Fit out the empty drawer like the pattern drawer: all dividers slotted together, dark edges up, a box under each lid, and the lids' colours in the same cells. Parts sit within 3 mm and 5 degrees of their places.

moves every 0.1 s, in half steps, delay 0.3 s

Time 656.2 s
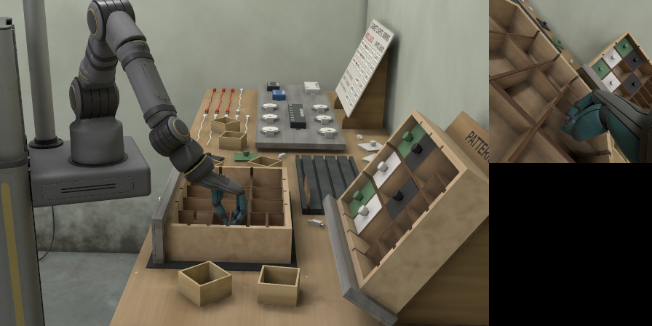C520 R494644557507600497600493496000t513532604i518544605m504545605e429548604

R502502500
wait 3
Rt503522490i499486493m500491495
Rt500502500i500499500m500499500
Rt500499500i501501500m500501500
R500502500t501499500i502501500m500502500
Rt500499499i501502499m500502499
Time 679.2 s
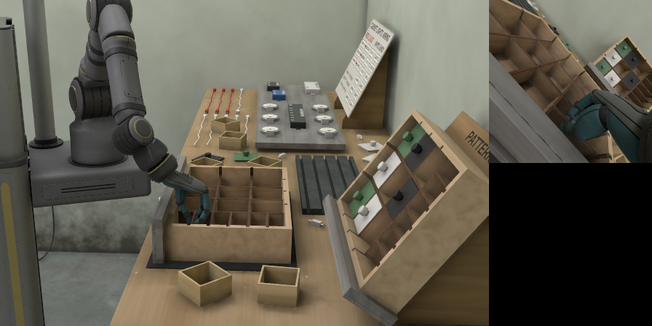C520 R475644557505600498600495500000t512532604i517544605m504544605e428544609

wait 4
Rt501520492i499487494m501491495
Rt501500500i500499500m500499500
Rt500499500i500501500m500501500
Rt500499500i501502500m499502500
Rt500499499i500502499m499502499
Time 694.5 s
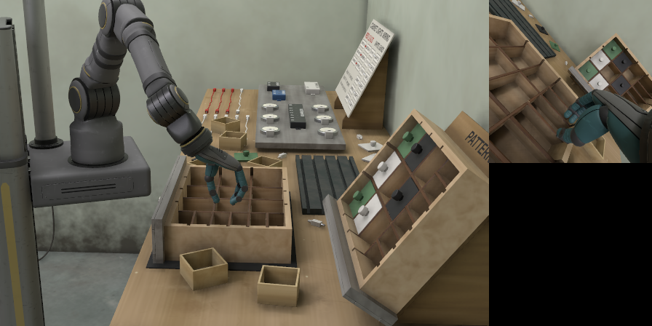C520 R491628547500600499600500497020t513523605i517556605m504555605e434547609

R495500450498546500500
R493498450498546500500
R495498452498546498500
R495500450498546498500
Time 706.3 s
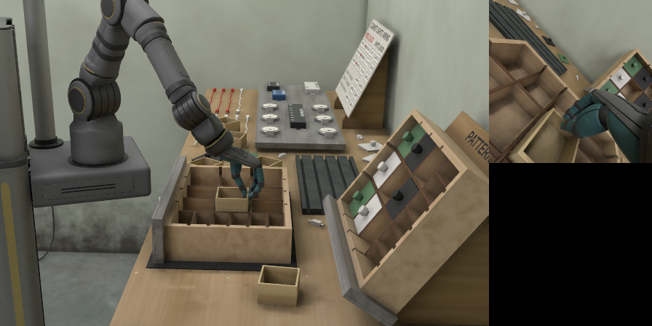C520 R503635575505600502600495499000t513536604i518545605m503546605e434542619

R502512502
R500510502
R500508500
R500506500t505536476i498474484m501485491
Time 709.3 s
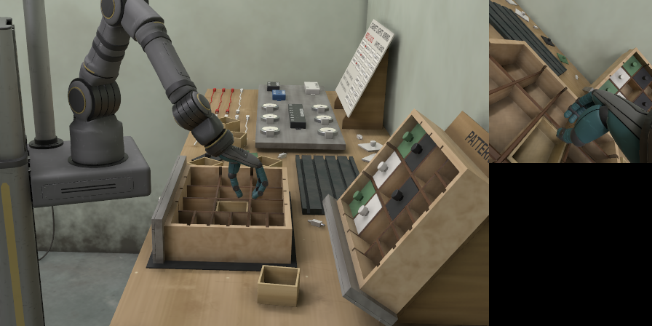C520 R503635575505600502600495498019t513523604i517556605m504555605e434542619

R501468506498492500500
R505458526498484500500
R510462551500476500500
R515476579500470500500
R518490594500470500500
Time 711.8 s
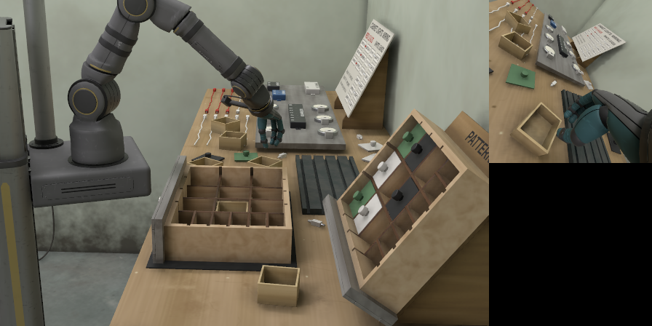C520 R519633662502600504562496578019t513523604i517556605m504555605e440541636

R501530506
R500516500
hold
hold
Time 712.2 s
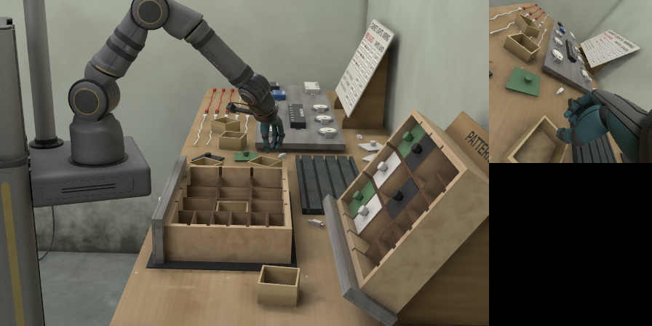C520 R520640670502600505556495583019t513523604i517556605m504555605e446545637

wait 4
R500498498
hold
hold
hold
R500506498498500500500
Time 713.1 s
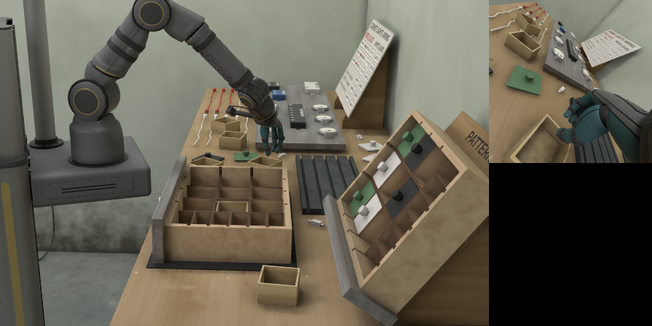C520 R520641670502600505556495583019t513523604i517556605m504555605e447546636

R502512498
R502518500498498500500
R502520500
R500520500
R500518500
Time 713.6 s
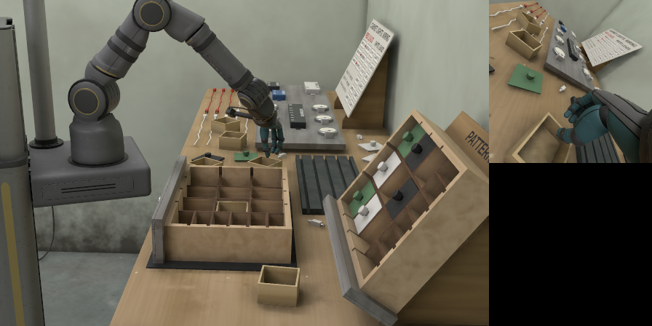C520 R520642669502600504556496583019t513523604i517556605m504555605e448546636

R500512500
hold
hold
hold
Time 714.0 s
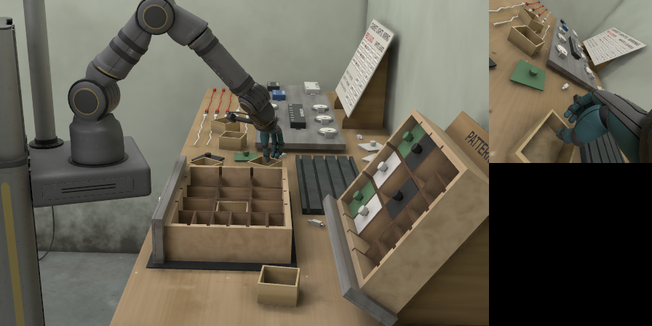C520 R520646670502600504555496583019t513523604i517556605m504555605e450547635

Rt500502500i500499500m499498500
Rt500505500i500497500m499495500
hold
Rt500504500i500497500m500495500
Rt500504500i500497500m500495500
Rt500504500i500497500m500495500
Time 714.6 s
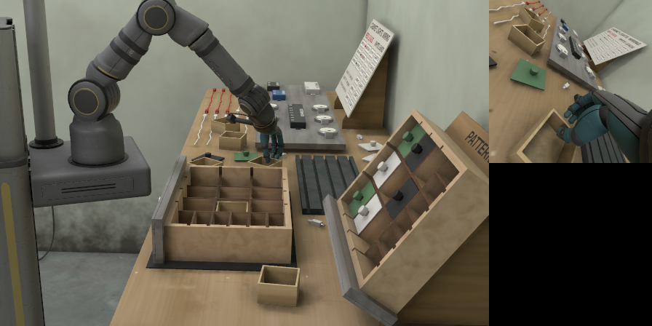C520 R520646670502600504555496583016t513525604i517555605m503554605e450548635

Rt500504500i500496500m500495500
Rt500504500i500496500m500495500
Rt500504500i500496500m500495500
Rt500499500i500496501m500500499
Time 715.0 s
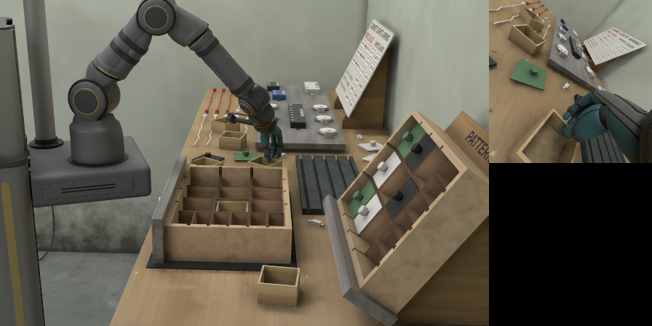C520 R520646670502600504555496583006t513530604i517551605m503547605e450548635

Ri500496500
Ri500495500
Rt501518493i499490495m501492497
Rt504533483i499482490m501487495
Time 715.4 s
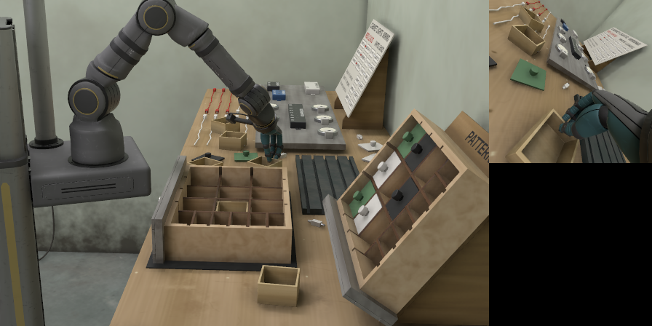C520 R520646670502600504555496583002t513531605i517547606m503545606e450548635

Rt506542472i498476483m501484492
Rt506540473i499476484
R500498500t506539474m500485491
R500486500
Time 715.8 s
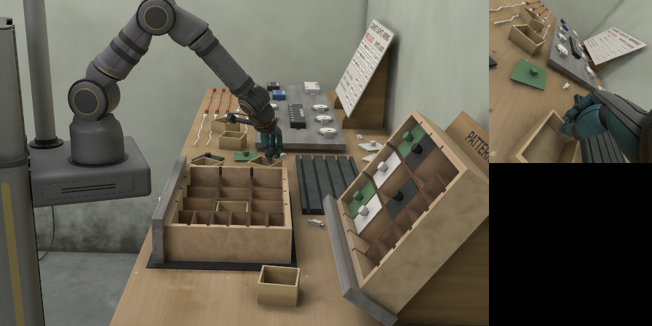C520 R520646670502600504555496583000t513533604i517544605m504543605e450548635

R500468500
R500448500500498500500
R500432498
R502418498500496500500
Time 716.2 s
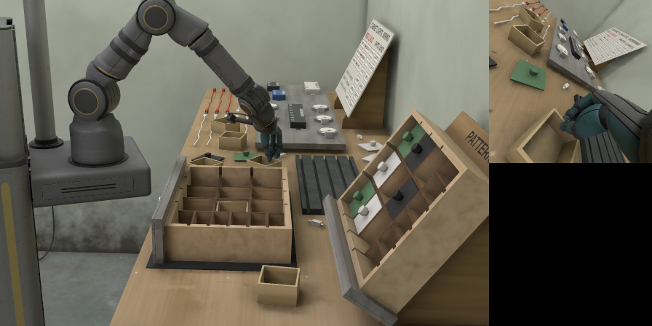C520 R520646670502600504555496583000t514534604i517544605m503543605e450547635

R500408498500496502500
R493410487500492502500
R482420471500490502500
R468446447500486500500m502484490
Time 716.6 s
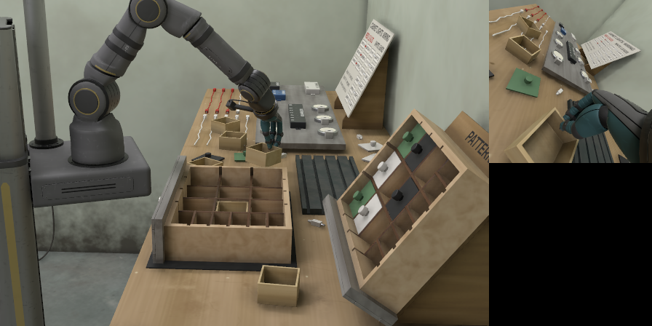C520 R520635670502600504554496584000t514534604i517544605m503543605e444543637

R456470429500484500500
R450490420500480500500
R448498418500480500500
R448500418500480502500
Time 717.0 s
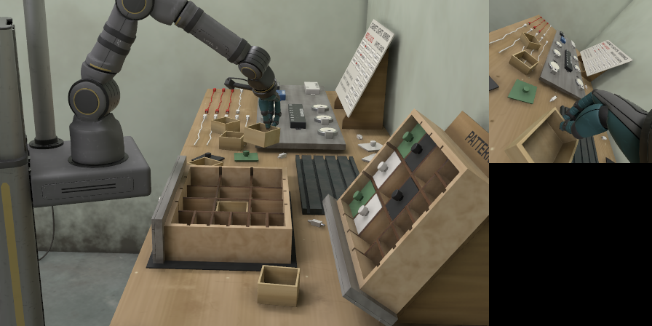C520 R517621665501600504550496587000t514534604i517544605m503543605e437539637

R446500417500480502500
R446500417500480502500
R446502417500480500500t504538474i498476485m502485490
R446502417500480500500
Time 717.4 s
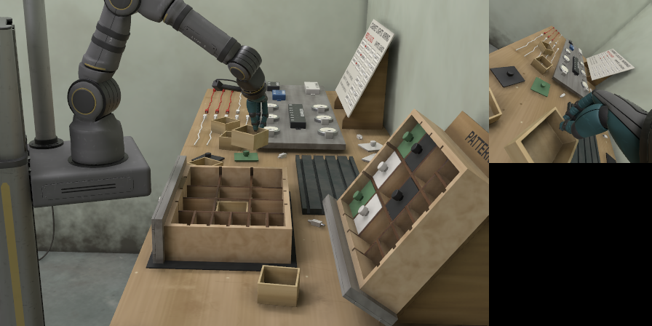C520 R508620652501600504540496592000t514534604i517544605m503542605e432537635

R446500417500478502500
R448500416500478502500
R448500416500480502500
R450500416500480500500
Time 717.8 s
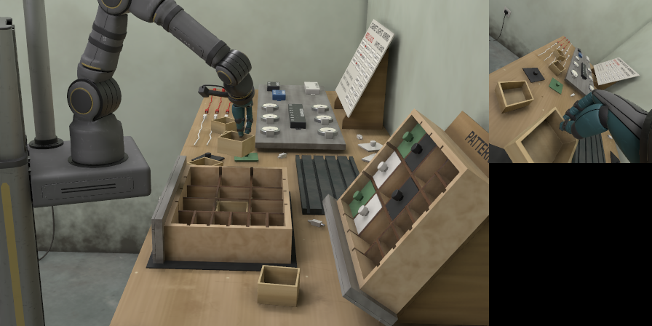C520 R499620637501600505529495596000t514534604i518544605m503542605e430537632

R448500418500480500500
R448500416498480502500
R448502418498480502500
R453508423498482502500
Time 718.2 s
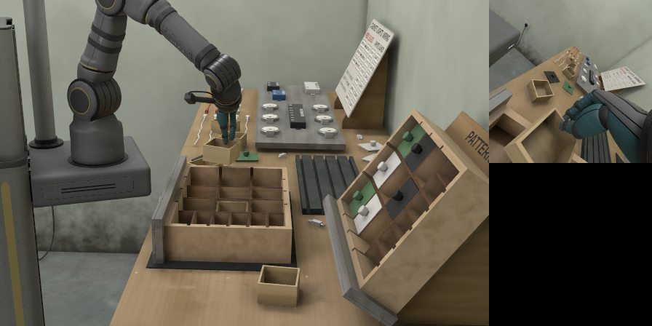C520 R490620623500600505517495598000t514534604i518544605m503542605e429537629

R459516434500484500500t503538475m502484489
R473526454500488500500
R485532476
R494524491
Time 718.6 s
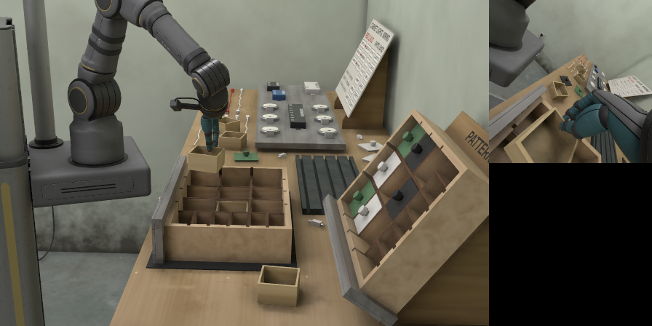C520 R480620609499600505505495600000t514534604i518544605m503542605e430538625

hold
hold
R502500502
hold
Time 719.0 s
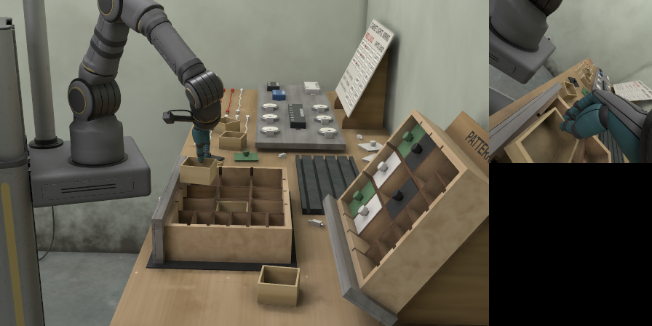C520 R477625603499600505500495600000t514534604i518544605m503542605e432540622

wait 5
R500500502500498500500
R502500502500496500500t502538475i498477486m502483488
R502502502500494498500
R502502500500492498500
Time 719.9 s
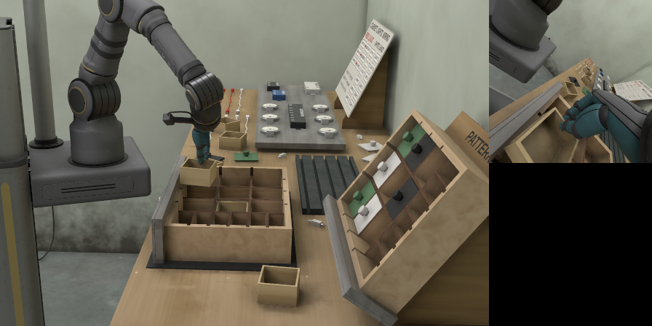C520 R477626603499600505500495600000t514534604i518544605m503542605e432540622

R500502500500490498500
R500502500500488498500
R500502502500488498500
R500502502500488498500
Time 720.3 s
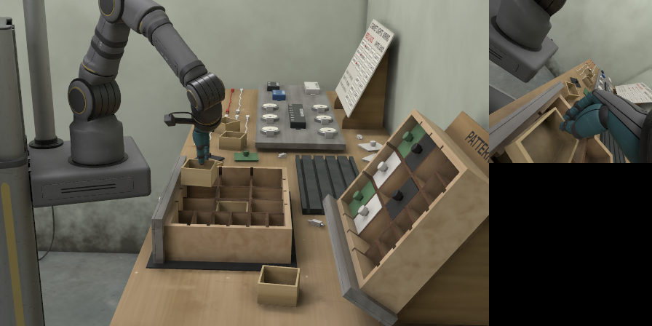C520 R477626603500600505496495600000t514534604i517544605m503542605e433541621

R502500502500492498500
R502500502500494498500
hold
hold
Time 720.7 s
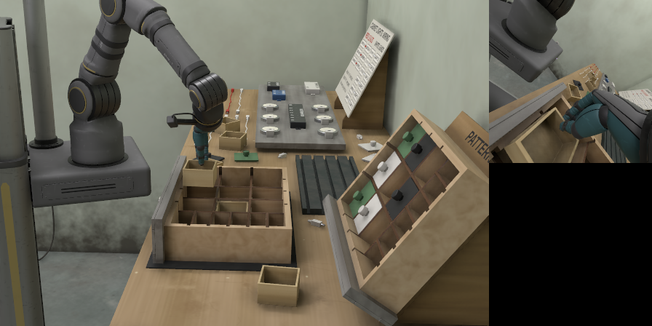C520 R477626603501600505489496599000t514534604i517544605m503542605e433541621

R500500500
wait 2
R500500500500498500500
R500502498
R500506498500496500500
R500508498
